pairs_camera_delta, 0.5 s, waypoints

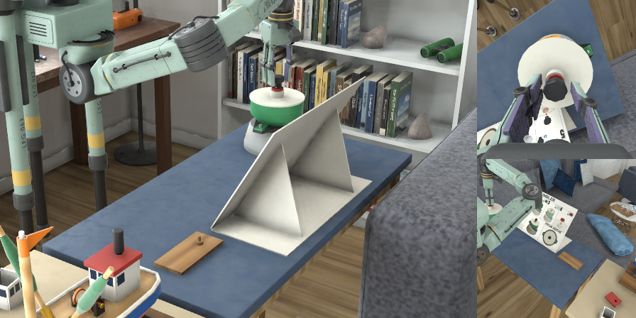R 104 -216 2067, -1 91 42, 88 -19 44, 44. Base. Camera 862, 1 -91 -42

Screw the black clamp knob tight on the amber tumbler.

position x=-2 y=+0 z=+0 rotation rx=+1.0 ry=-57.9 rz=-26.5 | base forward=+0 left=+0 turn_left=+0.0
